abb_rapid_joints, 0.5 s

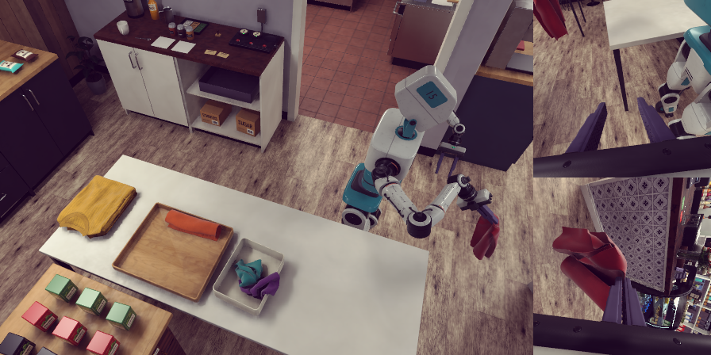R joints 112 52 -98 129 -128 78 172, 546 -188 355, 82 0 -58, 58 0 82, 3. L joints 53 87 -77 119 131 -49 -83, 332 213 138, 4 -77 -64, -100 -5 0, 57. Torso joints 404. Base. Camera 82 -1426 1721, -30 56 -77, 89 46 -1
T_ROB_R: MoveAbsJ [111.8,52.0,-97.8,128.7,-127.7,78.1,172.1], vmax, fine, tool0;
T_ROB_R: g_MoveTo 2.9;
T_ROB_L: MoveAbsJ [53.0,87.5,-77.5,118.8,130.9,-49.4,-83.2], vmax, fine, tool0;
T_ROB_L: g_MoveTo 57.3;
Set_torso [404.4];
Set_base [0.0,0.0,0.0];

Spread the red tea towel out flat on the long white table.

T_ROB_R: MoveAbsJ [111.8,52.4,-97.7,129.1,-127.7,78.1,172.0], vmax, fine, tool0;
T_ROB_R: g_MoveTo 0.0;
T_ROB_L: MoveAbsJ [53.1,87.6,-77.4,118.9,130.8,-49.3,-83.1], vmax, fine, tool0;
Set_base [5.6,-0.3,-12.2];
